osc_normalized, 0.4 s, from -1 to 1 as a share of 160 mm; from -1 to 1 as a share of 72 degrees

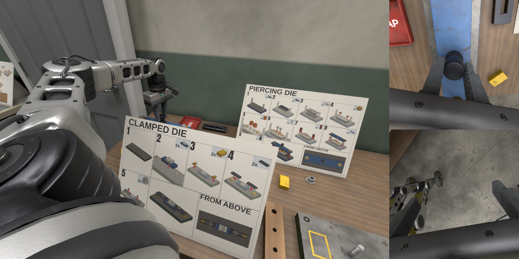R 304 -461 370, 0 0 -100, 0 -100 0, 110. L 364 640 149, 0 0 -100, -97 -23 0, 29. Base. Head 52 36. Camera 94 69 522, 50 64 -58, 79 -62 0

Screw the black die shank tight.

[0.000, 0.000, 0.000, 0.000, 0.000, 0.000, -1.00, -0.001, 0.008, -0.001, -0.001, -0.002, -0.643, 1.00, 0.000, 0.000, 0.000, 0.000, 0.000]
